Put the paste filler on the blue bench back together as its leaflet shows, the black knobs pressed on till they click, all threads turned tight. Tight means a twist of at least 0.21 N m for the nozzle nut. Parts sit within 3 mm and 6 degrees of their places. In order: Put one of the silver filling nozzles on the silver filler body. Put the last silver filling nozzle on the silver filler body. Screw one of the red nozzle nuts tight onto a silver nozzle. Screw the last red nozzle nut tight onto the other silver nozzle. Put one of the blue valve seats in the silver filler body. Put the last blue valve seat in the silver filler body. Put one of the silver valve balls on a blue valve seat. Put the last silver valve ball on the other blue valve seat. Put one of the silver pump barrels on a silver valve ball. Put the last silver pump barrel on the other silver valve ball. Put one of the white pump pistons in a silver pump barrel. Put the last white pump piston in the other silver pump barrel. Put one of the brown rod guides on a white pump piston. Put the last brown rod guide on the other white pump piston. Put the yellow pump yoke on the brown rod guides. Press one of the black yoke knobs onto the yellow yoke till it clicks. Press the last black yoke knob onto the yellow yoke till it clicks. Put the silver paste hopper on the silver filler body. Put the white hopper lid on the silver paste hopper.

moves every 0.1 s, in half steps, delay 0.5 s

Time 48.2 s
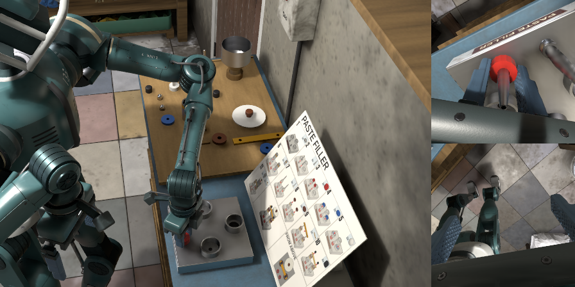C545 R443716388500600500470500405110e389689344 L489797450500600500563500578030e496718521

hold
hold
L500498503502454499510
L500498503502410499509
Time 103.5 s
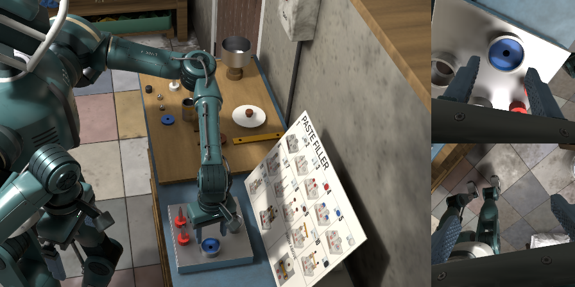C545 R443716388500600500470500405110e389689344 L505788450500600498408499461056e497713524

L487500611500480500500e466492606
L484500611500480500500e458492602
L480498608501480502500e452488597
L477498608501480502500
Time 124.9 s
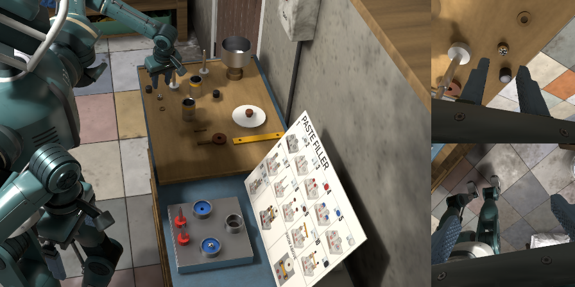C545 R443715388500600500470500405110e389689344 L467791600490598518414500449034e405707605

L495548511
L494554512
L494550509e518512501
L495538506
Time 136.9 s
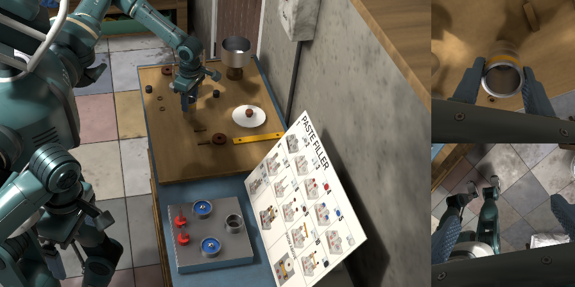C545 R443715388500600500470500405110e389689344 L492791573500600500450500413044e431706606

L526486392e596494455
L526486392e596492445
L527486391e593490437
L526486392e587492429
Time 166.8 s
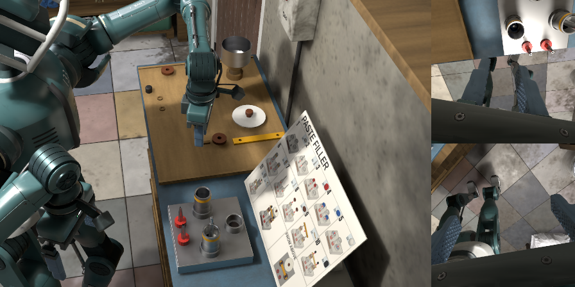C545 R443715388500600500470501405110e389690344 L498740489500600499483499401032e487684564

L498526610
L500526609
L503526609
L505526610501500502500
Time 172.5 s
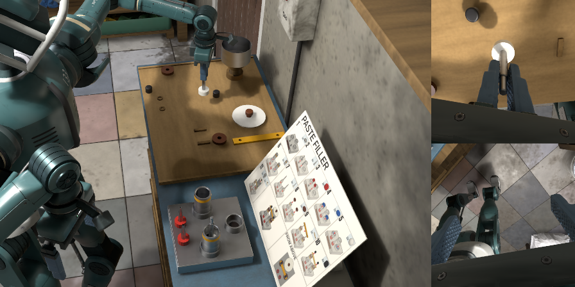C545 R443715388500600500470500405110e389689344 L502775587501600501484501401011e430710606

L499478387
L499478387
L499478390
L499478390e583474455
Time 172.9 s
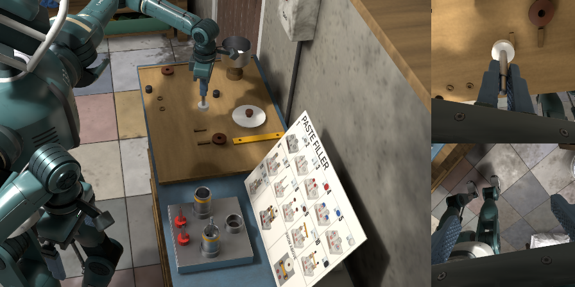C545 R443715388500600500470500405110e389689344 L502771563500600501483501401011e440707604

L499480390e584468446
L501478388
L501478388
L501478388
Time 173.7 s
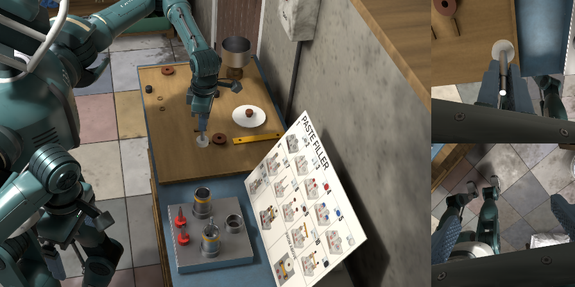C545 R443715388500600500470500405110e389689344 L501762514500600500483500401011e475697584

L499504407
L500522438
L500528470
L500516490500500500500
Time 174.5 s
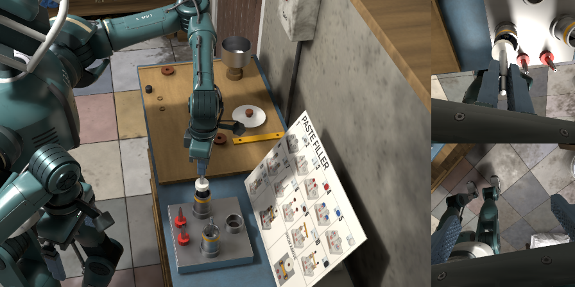C545 R443716388500600500470500405110e389689344 L500761476499600500483500401011e494693550

L502506499
L503510500
L503512500
L500512500
L500512500
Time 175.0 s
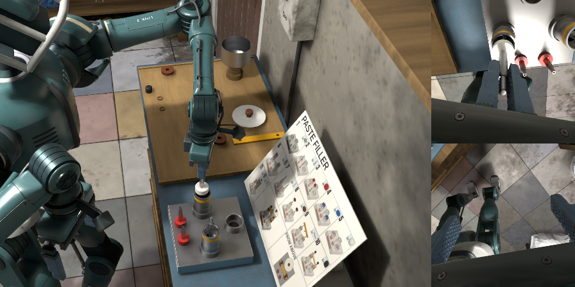C545 R443715388500600500470500405110e389689344 L500762475500600500483500401011e495693549

L500510500
L500510500
L500512500
L500512500
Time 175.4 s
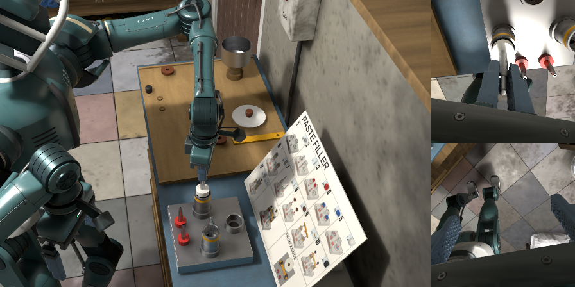C545 R443715388500600500470500405110e389689344 L501764475499600500483500401011e495694549

L500510500
L500510500
L500512500
L500512500
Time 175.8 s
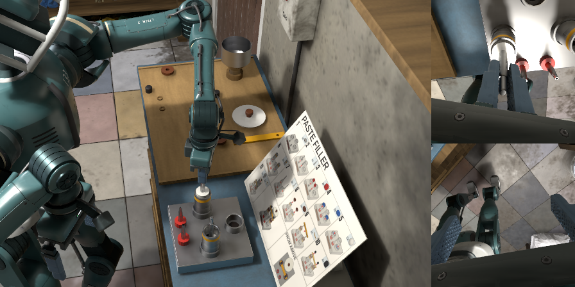C545 R443715388500600500470500405110e389689344 L501767475500600500483500401011e495696549

L498510501
L498510501
L500512500
L500512500
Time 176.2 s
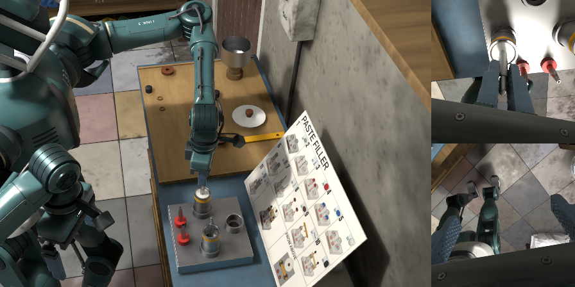C545 R443715388500600500470500405110e389689344 L501769475500600500483500401011e495697548

L500510500
L500510500
L500512500
L500512500
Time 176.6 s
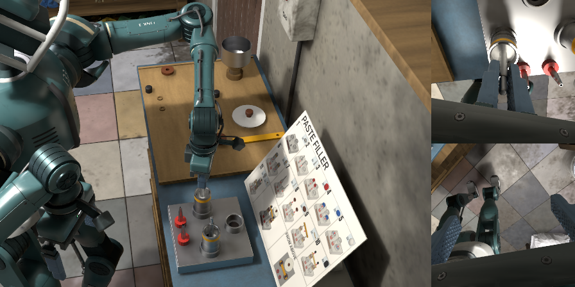C545 R443715388500600500470500405110e389689344 L501772475500600500484500401011e495698548

L498510501
L498510501
L500512500
L500508500
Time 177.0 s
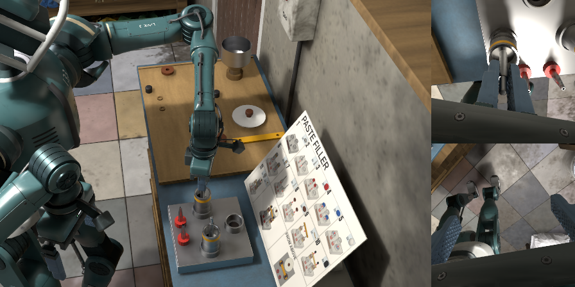C545 R443715388500600500470500405110e389689344 L501774475500600500483500401011e496700548

L500504500
hold
hold
L500500500
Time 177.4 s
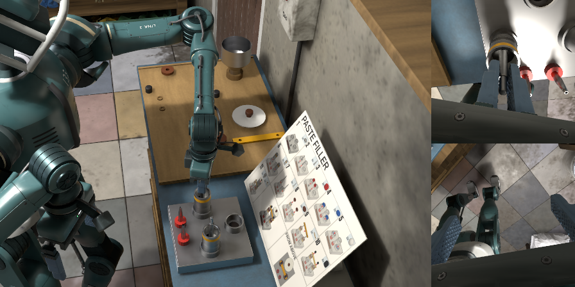C545 R443715388500600500470500405110e389689344 L501777475500600500483500401011e496701548

hold
hold
hold
L500500500500500500517
L500502500
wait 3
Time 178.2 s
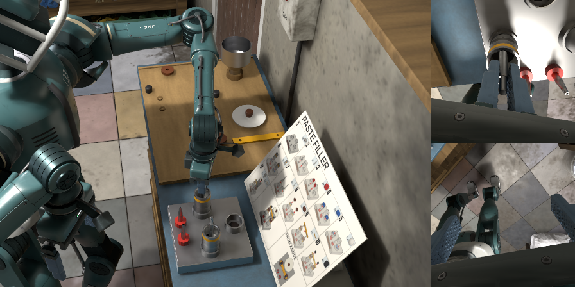C545 R443715388500600500470500405110e389689344 L501777475500600500483500401011e496701548

hold
L500476500
L500448500
L497418507
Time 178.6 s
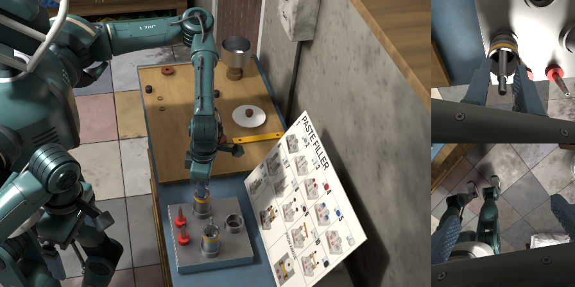C545 R443715388500600500470500405110e389689344 L501777475500600500483500401028e496701548

L496404518
L490414544e478458551
L484442571e468472572
L486488589e462500584
L492528597501500502538e457520588
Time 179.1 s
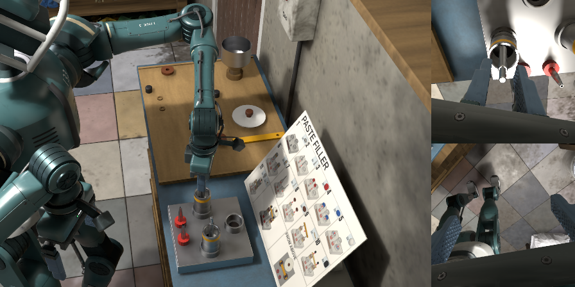C545 R443715388500600500470500405110e389689344 L500767476500600500483500401028e495697550

L501550600
L510552599
L517552599500500500500
L524550598
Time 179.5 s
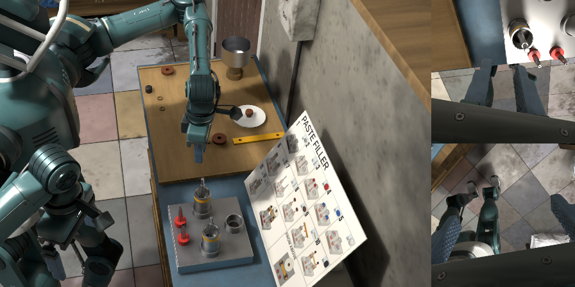C545 R443715388500600500470500405110e389689344 L498755489500600500483500401028e489692564

L530550597
L535550596
L534552594
L534550594
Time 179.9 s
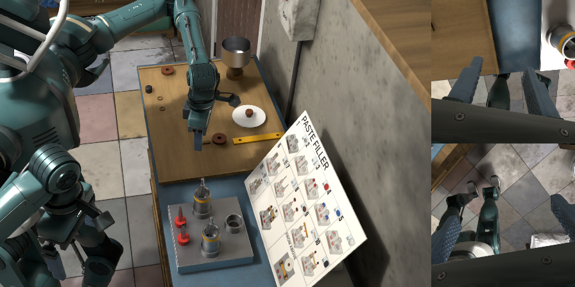C545 R443715388500600500470501405110e389689344 L500765511500600500483500401059e477699582

L535550593
L535550589
L525548568
L516542543
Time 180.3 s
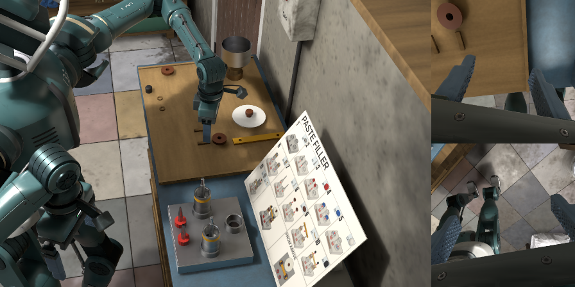C545 R443715388500600500470500405110e389689344 L507776531500600500483500401066e466704592

L508524521e503498500
Le504494499
hold
L499500498
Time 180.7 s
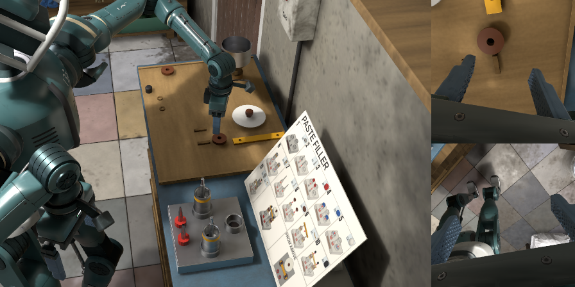C545 R443715388500600500470500405110e389689344 L514787549500600500483500401066e461706596

L500504500
L499516498
L498532497
L498548497
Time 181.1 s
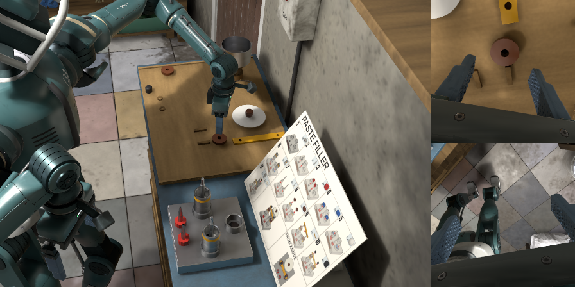C545 R443716388500600500470500405110e389689344 L515790552500600500484500401066e461706595

L497556500
L498552501
L500542500
L500522500
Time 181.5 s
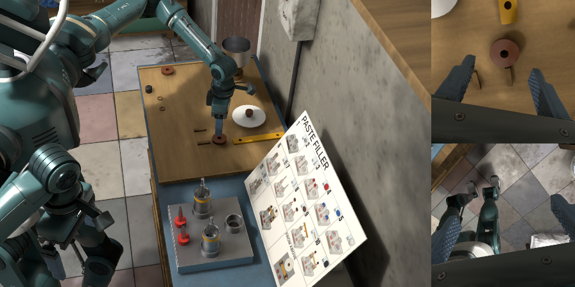C545 R443715388500600500470500405110e389689344 L515793551500600500484500401066e462706595

L500506500
L500500500
hold
L500500500500500500460
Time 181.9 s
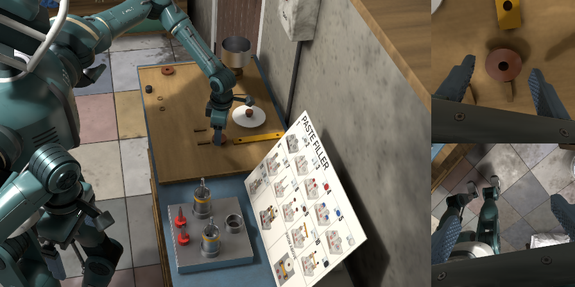C545 R443715388500600500470500405110e389689344 L515804551500600500484500401066e466709592

L500500500500500500460
L500500500500500500460
L500500500500500500460
L500500500500500500460
L500500500500500500490
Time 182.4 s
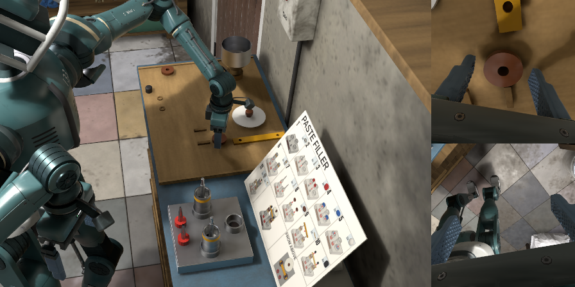C545 R443715388500600500470500405110e389689344 L515805551500600500484500401062e466709592

L499496498500500500490
L501480494500500500490
L503462483
L504450455
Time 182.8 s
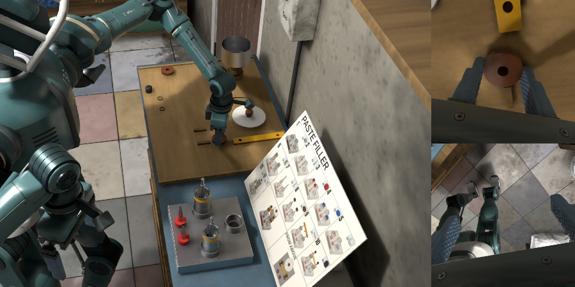C545 R443715388500600500470500405110e389689344 L515805551500600500484500401044e466709592

L509446427
L511452410e545484467
L512458405
L512460405
L511460403
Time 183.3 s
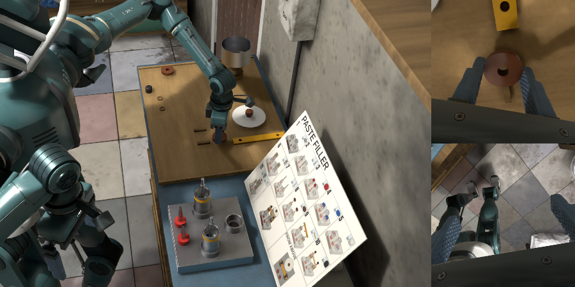C545 R443715388500600500470500405110e389689344 L515800549500600500484500401044e466708592

L508460403
L506460402
L503462402e545484436
L501462403e543480429
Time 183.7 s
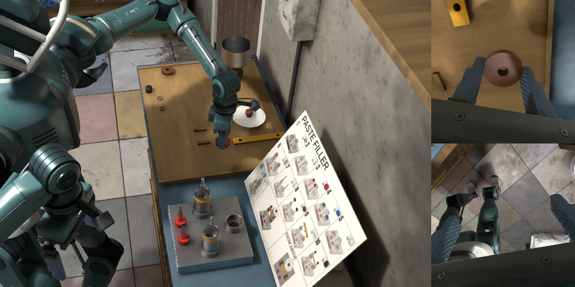C545 R443715388500600500470500405110e389690344 L517790530500600500484500401044e476705583

L497460404e537480431
L492460404499500498500e531482433
L487460403e527482431
L485460405e525482422
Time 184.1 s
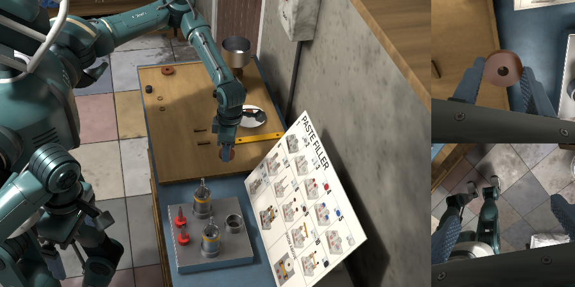C545 R443715388500600500470500405110e389689344 L518781509500600500484500401044e486703570

L482460404
L478462405
L476462406
L476462406
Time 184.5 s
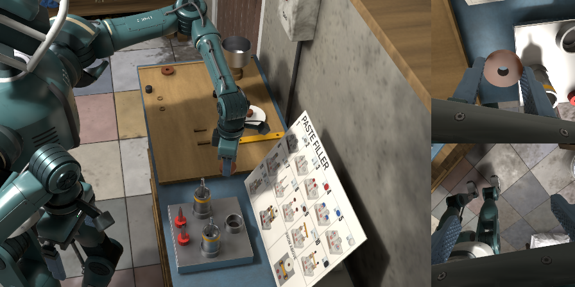C545 R443716388500600500470500405110e389690344 L517773488500600500483500401044e493698555

L475466404e502484414
L476476409e496482416
L483500433e496496436
L492522461
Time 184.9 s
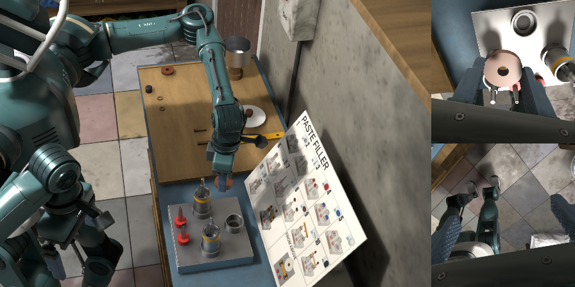C545 R443715388500600500470500405110e389689344 L512764467500600500483500401044e497695538

L497520485497500500500
L499510496
L500500500
hold
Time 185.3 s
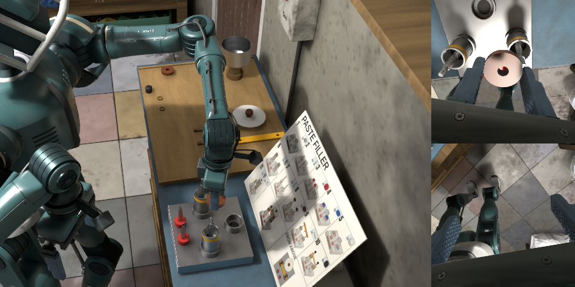C545 R443716388500600500470500405110e389689344 L507758448500600500483500401044e497693521

L500500500
L498504501
L497508500
L497512500
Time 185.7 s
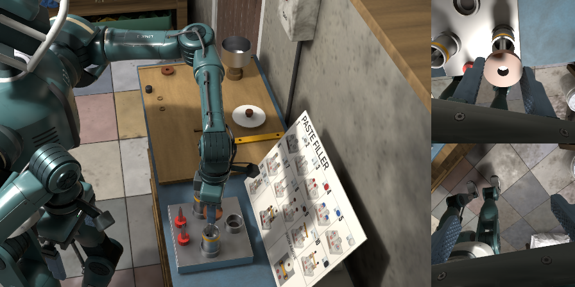C545 R443715388500600500470500405110e389689344 L506762445500600499483499401044e497695519

L497512500
L500512500
L500512500
L500512500
L500512500
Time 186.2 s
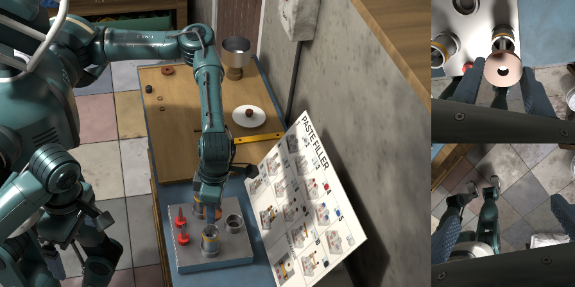C545 R443715388500600500470500405110e389689344 L506763445500600499483499401044e497695519

L500510500
L500510500
L500512500
L500512500
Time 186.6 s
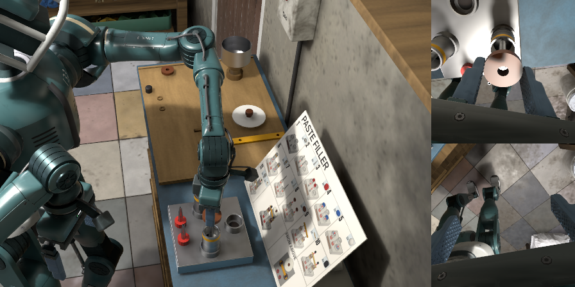C545 R443715388500600500470500405110e389689344 L506765445500600499483499401044e497697519

L500512500
L500512500
L501512502
L501510502
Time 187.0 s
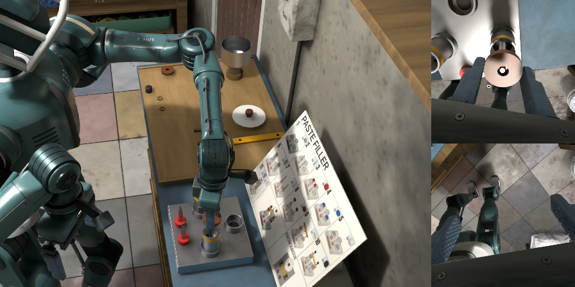C545 R443715388500600500470500405110e389689344 L506768445500600499483499401044e497698519

L500510500
L500512500
L500512500
L500512500
